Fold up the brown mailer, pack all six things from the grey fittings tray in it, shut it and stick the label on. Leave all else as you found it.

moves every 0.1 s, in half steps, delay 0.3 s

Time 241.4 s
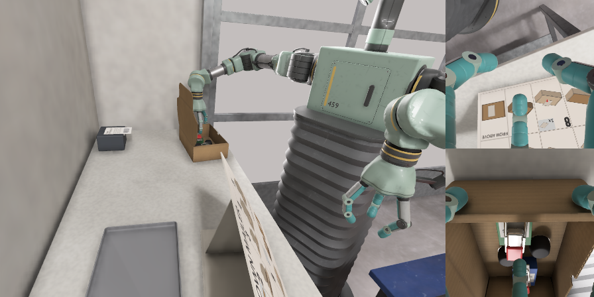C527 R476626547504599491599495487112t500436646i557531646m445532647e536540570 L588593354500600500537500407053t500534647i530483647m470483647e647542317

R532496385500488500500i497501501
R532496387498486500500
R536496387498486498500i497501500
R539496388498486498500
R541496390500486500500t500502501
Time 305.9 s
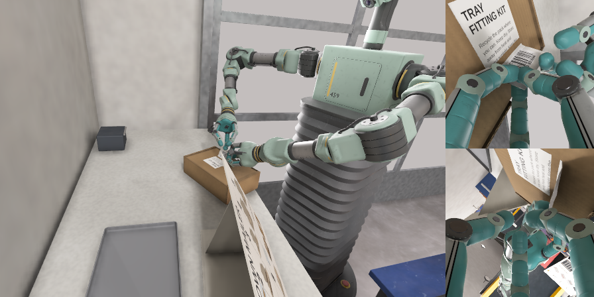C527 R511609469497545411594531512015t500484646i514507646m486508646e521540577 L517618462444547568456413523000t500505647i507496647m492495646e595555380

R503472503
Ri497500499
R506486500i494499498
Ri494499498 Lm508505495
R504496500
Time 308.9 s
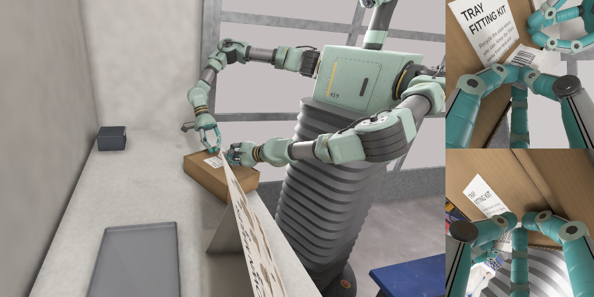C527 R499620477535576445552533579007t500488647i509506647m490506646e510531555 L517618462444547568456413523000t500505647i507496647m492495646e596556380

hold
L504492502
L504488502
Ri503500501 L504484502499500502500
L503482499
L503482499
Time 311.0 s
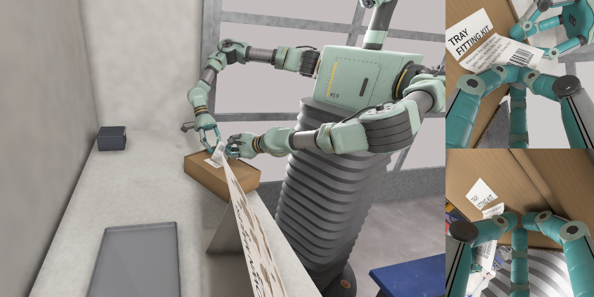C527 R498620477534576445552533579007t500488647i510506646m490506646e510531556 L515609461442547566460412527000t500504646i507496647m493494646e595549379

L501484498m509510493
L503488499499500502500
Lt500492496i489507493m508509494
Lt500494497i491505495m506506496
hold
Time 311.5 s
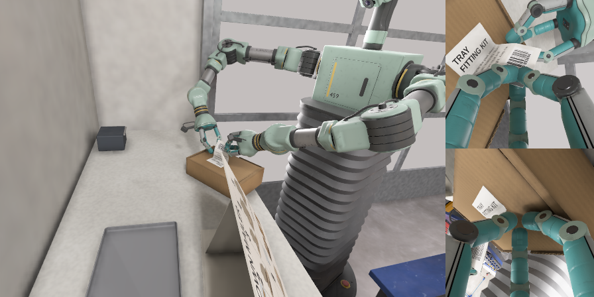C527 R498620477534576445552533579007t500488647i510506647m490506646e510531556 L514606461441546566462412528000t500505646i507496647m493494646e595548378

hold
hold
L501490498499500502500
L500480496500500504500
Ri504502501 L498472495501498513500
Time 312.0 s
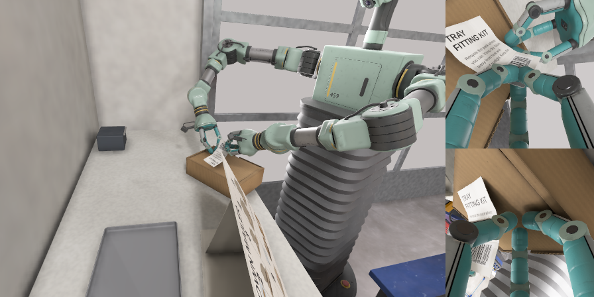C527 R498620477534576445552533579007t500488647i510505647m490506646e510531556 L514606460441547566462412528000t500505647i507496647m493494646e595548378

L499472493504498523500
L501472492505496530500e546590482
L501472492504496532500e550598488
L501480492503496525500
hold
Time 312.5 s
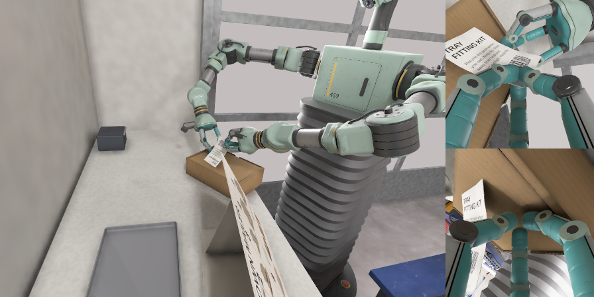C527 R498620477534576445552533579007t500488647i510506646m490506646e510531556 L513602460437541566469409527000t500505647i507496647m493494646e598550376

hold
hold
Ri503502502
hold
L506494502498500504500
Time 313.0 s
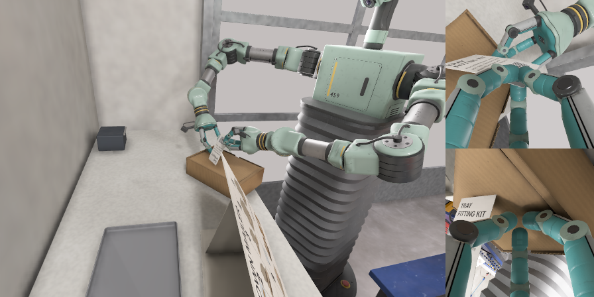C527 R498620477534576445552533579007t500488647i510506646m490506646e510531556 L513599459431531565480405525000t500505647i507496647m493494646e605564374

L507490503497496512500
R507490505 L508486506494494519500e529564510
R511472511e508498518 L509484504492492525500e536582517
R529464525496498505500e520504556 L509482504489492526500e536584523
R556468542485496511500i499499499e543522600 L511482505489492526500e536582528
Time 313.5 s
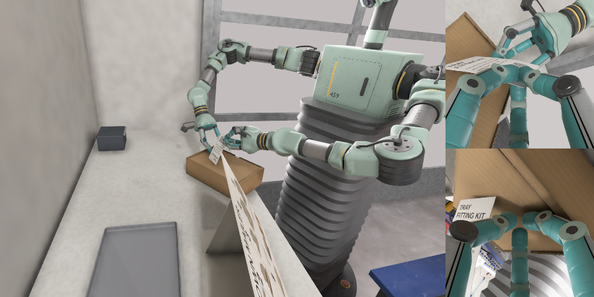C527 R498620477534576445552533579007t500488647i510506647m490506646e510531556 L513598459430530564483405526000t500505647i507496647m493494646e606565375

R586486555477496519500e563542625 L508484506491494522500e528566527
R608502553470494525500i497499499e572548625
R619516536468494526500i498499499e570546604
R625526512466494525500
R625536491466494525500
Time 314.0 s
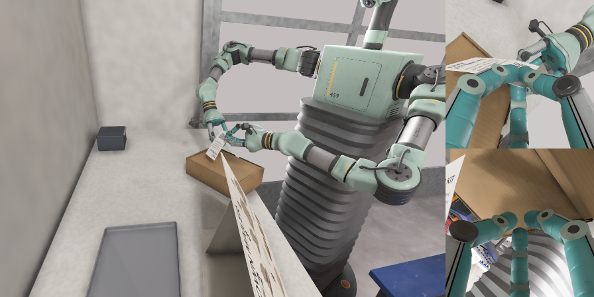C527 R507616484531574440548542577008t500488647i512506647m490506646e516533569 L514595460422521559498405531000t500505647i507496647m493494646e613582379

R621542469466494525500
R607544460469494524500 L503498497
R588542454472496521500
R569538453475496520500
R556532452476496521500
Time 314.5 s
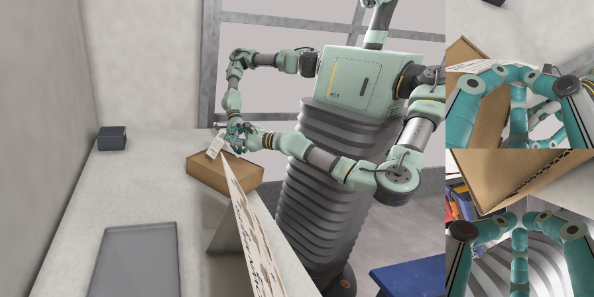C527 R531623484521563425535567566007t500488647i510506647m490506646e526542583 L514595460422520559499405532000t500505647i507496647m493494646e614584380

R546528452476496521500
R535524458477496519500
R520516472
R512508486
R507500494497500503500
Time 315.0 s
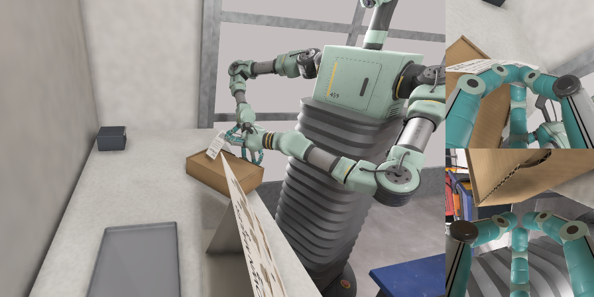C527 R543630473515552416522581554007t500488647i510506647m490506646e526556579 L514595460422520559499405532000t500505647i507496647m493494646e614584380

hold
hold
hold
hold
hold
